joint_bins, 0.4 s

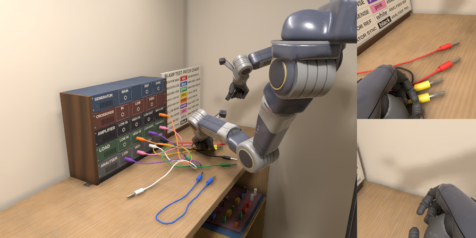R joints 71 98 -106 109 49 -84 149, 471 -436 1007, 43 -4 -90, -8 -100 0, 12, tips 17 28 107, 17 66 108, 7 44 74, -10 41 66, -21 39 59. L joints -48 38 21 54 21 -58 -13, 463 -227 825, -29 -33 -90, -73 68 -1, 0, tips 17 -38 107, 20 -51 103, 6 -44 70, -10 -40 62, -21 -39 56. Torso joints 613. Base. Camera -5 840 1311, 49 -82 -28, -86 -51 -1

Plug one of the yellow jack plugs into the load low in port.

128 128 128 129 128 127 129 33 128 128 128 128 128 128 128 128 128 128 128 128 128 128 128 129 134 127 127 125 124 131 26 128 141 130 127 117 129 128 129 132 128 128 132 128 129 131 128 128 128 128
